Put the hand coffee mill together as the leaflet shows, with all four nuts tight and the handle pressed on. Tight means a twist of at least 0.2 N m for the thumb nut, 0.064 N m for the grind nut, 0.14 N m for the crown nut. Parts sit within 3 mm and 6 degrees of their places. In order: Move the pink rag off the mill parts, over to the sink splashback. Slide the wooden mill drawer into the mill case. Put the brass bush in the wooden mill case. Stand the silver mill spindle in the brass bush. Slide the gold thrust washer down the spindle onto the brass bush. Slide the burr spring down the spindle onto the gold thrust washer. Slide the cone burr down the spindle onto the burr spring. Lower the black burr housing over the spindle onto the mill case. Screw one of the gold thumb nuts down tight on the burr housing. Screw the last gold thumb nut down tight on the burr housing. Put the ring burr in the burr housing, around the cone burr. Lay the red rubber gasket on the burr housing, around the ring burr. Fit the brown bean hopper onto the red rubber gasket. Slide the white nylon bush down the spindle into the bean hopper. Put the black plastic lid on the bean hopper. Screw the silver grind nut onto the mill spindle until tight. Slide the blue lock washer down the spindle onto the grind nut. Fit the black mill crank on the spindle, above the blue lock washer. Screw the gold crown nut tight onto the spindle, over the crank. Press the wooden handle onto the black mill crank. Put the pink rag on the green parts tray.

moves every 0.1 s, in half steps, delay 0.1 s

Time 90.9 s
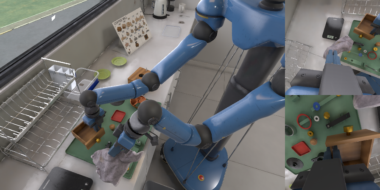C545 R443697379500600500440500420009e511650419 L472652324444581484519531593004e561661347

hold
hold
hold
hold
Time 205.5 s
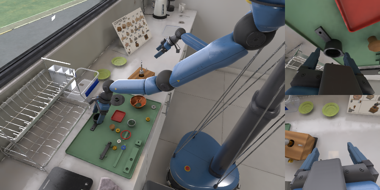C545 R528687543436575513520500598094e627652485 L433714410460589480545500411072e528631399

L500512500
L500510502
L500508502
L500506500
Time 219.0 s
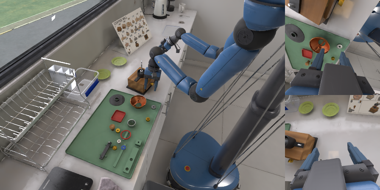C545 R528687543436575513520500598094e627652485 L513693447491598481599506484051e570652399

L497514457508468501500
L499514460508466501496
L497514459508466499500
L497514457508468499500
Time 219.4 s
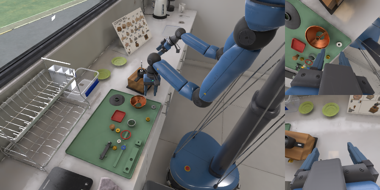C545 R528687543436575513520500598094e627652485 L512696439494599485600507507047e572653395

L497514457508468499500
L497514457506468501497
L497514457506468501507
L497514457508468499500
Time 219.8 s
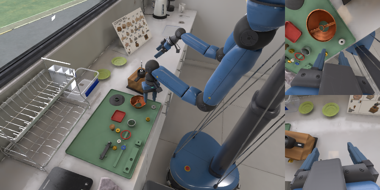C545 R528687543436575513520500598094e627652485 L511699430498599490595505532044e575654389

L497514457508466499500
L495514457508468501500
L497518455508468501500
L497522457506470501497
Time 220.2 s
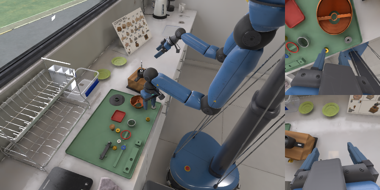C545 R528687543436575513520500598094e627652485 L511702420500600496584502554044e579655385

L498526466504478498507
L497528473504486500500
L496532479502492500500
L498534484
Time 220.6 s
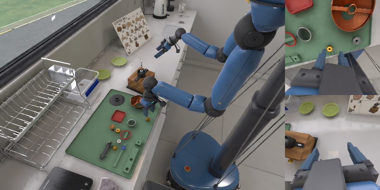C545 R528687543436575513520500598094e627652485 L510709413501600500574499567041e583655382

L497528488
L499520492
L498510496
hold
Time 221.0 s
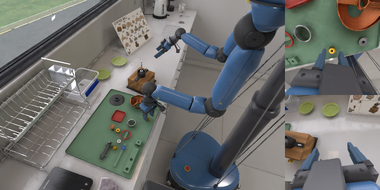C545 R528687543436575513520500598094e627652485 L509714411501600500574499567041e584655382

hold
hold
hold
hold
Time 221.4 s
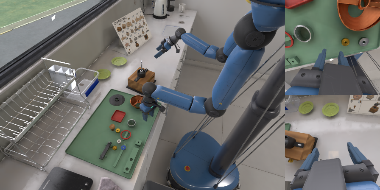C545 R528687543436575513520500598094e627652485 L509714411501600500574500567041e584655382

hold
L489494495
L477488489
L462480483
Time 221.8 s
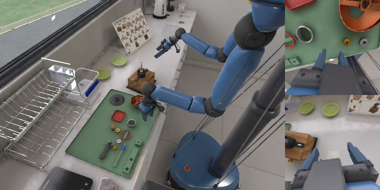C545 R528687543436575513520500598094e627652485 L508713410500600500574500567041e583655382

L451478476500496500500
L439480472500490500500
L431484469500484502500
L425490467500476502500
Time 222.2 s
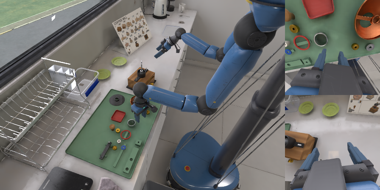C545 R528687543436575513520500598094e627652485 L496709405500600500571499571041e575654384

L421496466500472500500
L420496466500470500500
L423496467500470502500
L437502472498478502500
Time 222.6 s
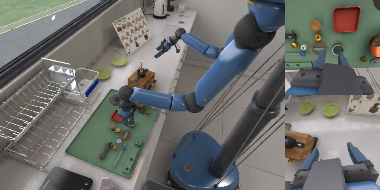C545 R528687543436575513520500598094e627652485 L479708397500600501554499584041e560651385

L452508478498488502500
L464512484500494502500
L469514486
L475512489
